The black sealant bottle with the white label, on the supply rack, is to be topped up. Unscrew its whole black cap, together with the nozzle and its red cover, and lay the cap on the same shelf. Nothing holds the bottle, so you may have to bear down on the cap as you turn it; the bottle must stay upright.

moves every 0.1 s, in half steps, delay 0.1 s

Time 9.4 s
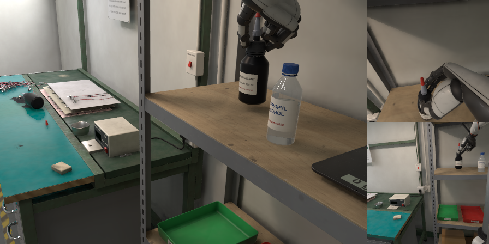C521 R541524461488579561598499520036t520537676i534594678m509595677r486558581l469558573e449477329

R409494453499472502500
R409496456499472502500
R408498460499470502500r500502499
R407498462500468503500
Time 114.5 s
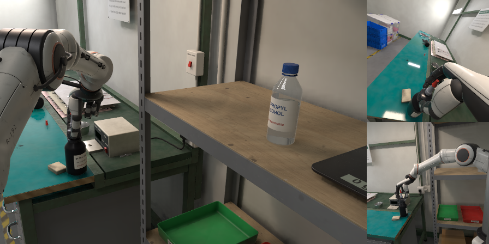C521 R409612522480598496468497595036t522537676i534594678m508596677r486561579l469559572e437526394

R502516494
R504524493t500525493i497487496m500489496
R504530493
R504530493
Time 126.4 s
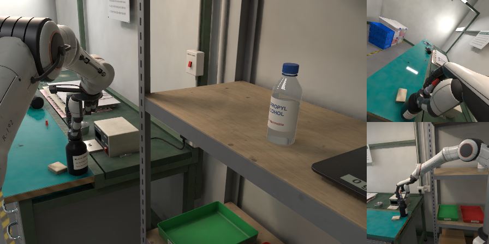C521 R411610523486598511456484588030t533542676i533596677m508592677r486561580l469559573e438520391

R501566486490510497500
R500566484488520498500
R500566484490516497500
R500564487491504495500
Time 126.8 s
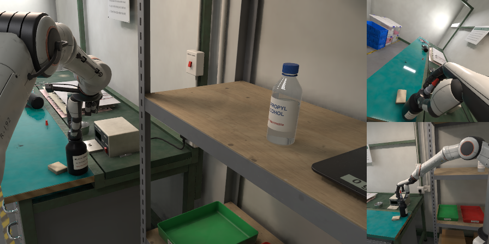C521 R410610522484598511466485593031t530542676i534595677m508594677r486561580l469559573e437518390

hold
hold
R501566486490512500500
R500566484489522504500
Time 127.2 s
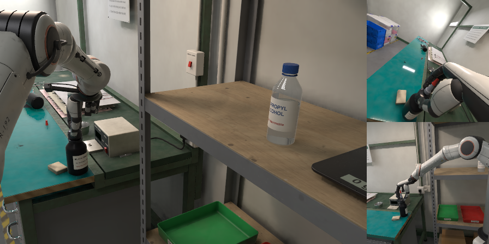C521 R410610522483598510470485594031t528542676i534595677m508594677r486561580l469559573e436517389

R500566484490516502500
hold
hold
R501566486490514500500
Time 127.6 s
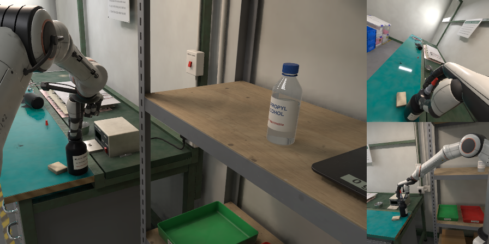C521 R410610522481598511477485596032t526542676i535594678m509596678r486561580l469559573e436516389

R501566483489524507500
R501566483491518505500
R501566486
hold
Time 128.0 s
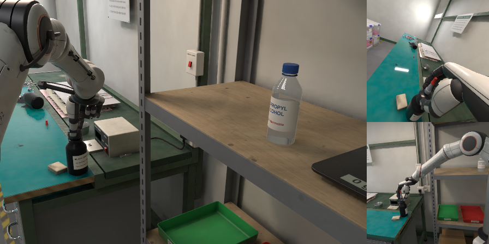C521 R410610522477597512489485598032t522543675i535594678m509597678r486561580l469559573e435514387

hold
R501566486490512502500
R501566483490520510500
R501566483491516505500
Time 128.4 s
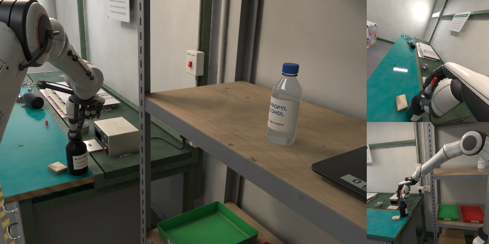C521 R410610521474596513496485599031t520543675i535594678m509598678r486561580l469559573e435513387

R500566484492508501500
hold
hold
R500566484491512505500
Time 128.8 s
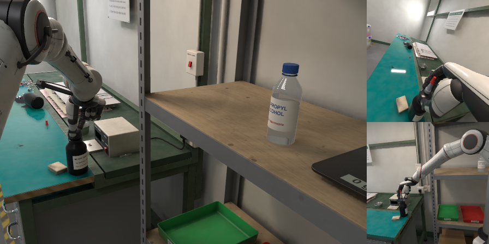C521 R410611521473595514499485599031t520544675i536594678m509598678r486561580l469559573e435512386

R501566483491520514500
R501566483492516509500
hold
hold
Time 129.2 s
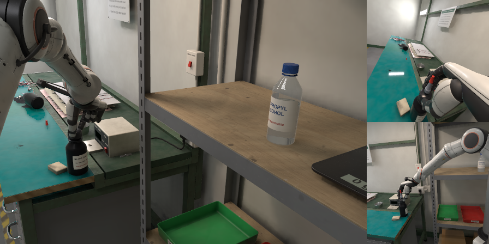C521 R409611521468593517509485598031t518545674i536593678m509600678r486561580l469559573e435511385

R500566484492512506500
R500566484493518515500
R500566484491514511500
hold
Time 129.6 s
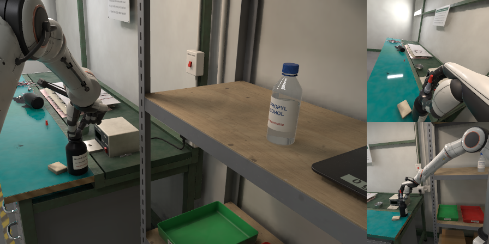C521 R409611521462590520517486598030t517545674i536592678m509600679r486561580l469559573e435510385

hold
R497566485493510505500
R498568483495516512500
R500568484494516511500
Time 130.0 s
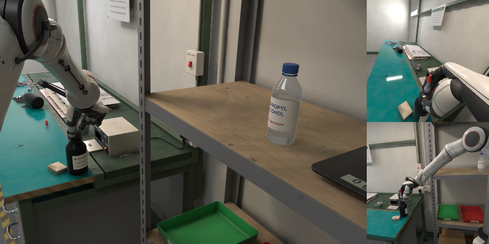C521 R409611521459588523522485596029t517546674i536592678m510601679r486561580l469559573e435509384

R499566486491510505500
hold
hold
R498554490490496497500
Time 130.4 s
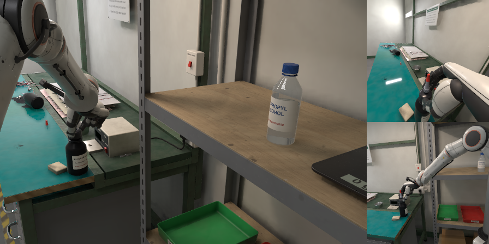C521 R409611521457587525525485596029t517546674i536591678m510601679r486561580l469559573e435509384

R498542496489488494500
R497530500491484492500
R499510504491482492500
R503498505491484492500t502514496i498493498m500488497
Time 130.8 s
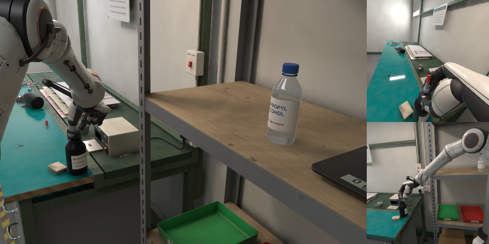C521 R410610522460590515511488599029t521542676i535590677m508596678r486561580l469559573e436512386

R503498500t498505499i500499500m500499500
R501498496497498500500t498502499i501502500m501503500
Rt498501499i501503500m500504500
Rt499500499i500503500m500503500
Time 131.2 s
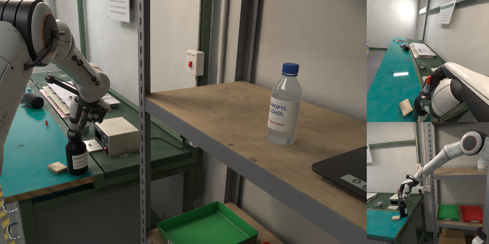C521 R410610522460591512508490599033t519542675i536592677m509601679r486561580l469559573e437513387

Rt500498500i500504501m500503500
Rt501492500i500511500m500506499r500499502l500499502
Rt502485501i500517500m500510499r500500505l500499504
Rt502481501i498523499m500513499r500498505l500498504
Rt501485501i498512500m500508500r500495506l501498507
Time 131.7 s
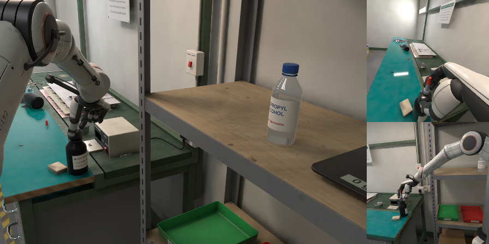C521 R410610522460591512508490599063t520527676i535611677m509612678r486560584l469558576e437513387

Ri499503501m500502500r500497506l501498506
Ri500498501r500498505l500501504
R501504498499500502500r500500503l501500502
R503514500492504506500r500500503l501500502
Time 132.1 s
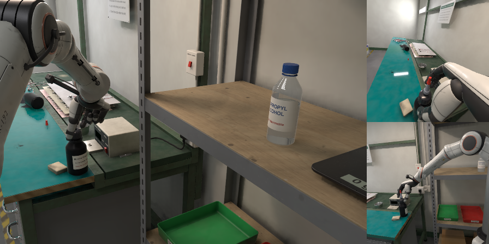C521 R410610522460591512508491599074t521519676i534614678m509614678r486556590l469557582e437513387

R504524501487508510500
R504528501483510512500r500501502l500499502
R504530498483510512500t501500500
R504526498491506508500
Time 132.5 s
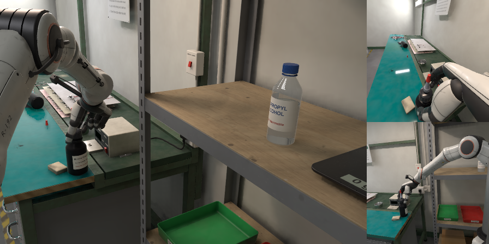C521 R410616522454589504515503599074t521519676i534614678m509614678r486557593l469556585e438519391

R503518500496502505500
R501508498
hold
R501496498500502500500
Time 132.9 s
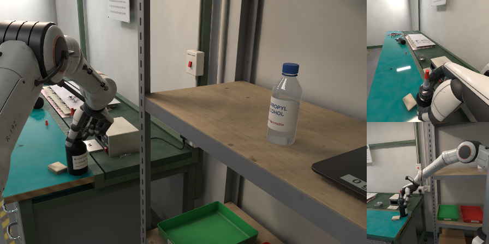C521 R410620522451587502516507598074t521519676i534614678m509614678r486557594l469555585e438522392

R501498498
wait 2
Rt500501500i500499500m500499500
R501496498t500507500i500493500m500493500
Rt500512500i500488500m500488500
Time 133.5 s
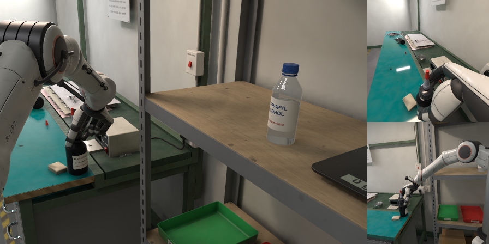C521 R410620522451587502517507598073t521520676i534613678m509614678r486557594l469555585e438522392

R501498498t500511500i500488500m500488500
Rt500510500i500487500m500488500
Rt500509500i500487500m500488500
Rt500509501i500487500m500501500
